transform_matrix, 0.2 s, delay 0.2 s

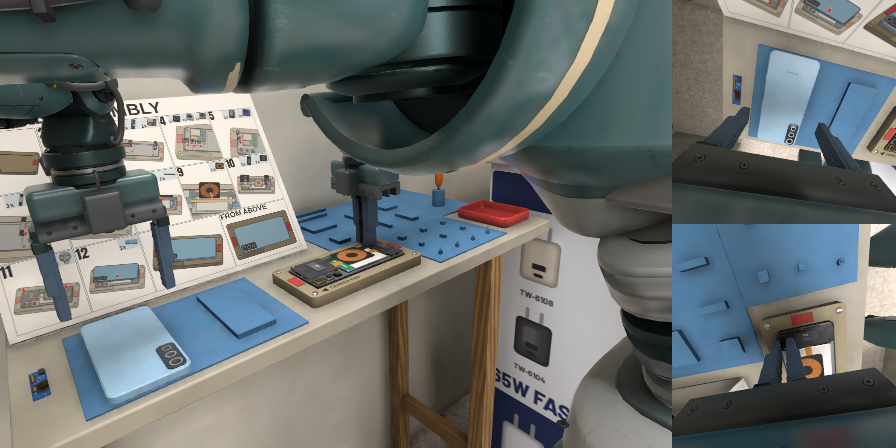R 389 -28 32, 0 0 -100, -100 -1 0, 8. L 362 341 74, 0 0 -100, 1 -100 0, 92. Base. Camera -116 395 271, 77 -56 -31, -60 -80 -6
right matrix: 0.015 -1.000 0.001 0.389 -1.000 -0.015 0.001 -0.028 -0.001 -0.001 -1.000 0.032; gripper: 0.008
left matrix: 1.000 0.007 0.001 0.362 0.007 -1.000 0.004 0.341 0.001 -0.004 -1.000 0.074; gripper: 0.092
base: 0.000 0.000 0.000

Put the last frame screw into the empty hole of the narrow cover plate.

right matrix: 0.014 -1.000 0.001 0.389 -1.000 -0.014 0.001 -0.028 -0.001 -0.001 -1.000 0.033; gripper: 0.018
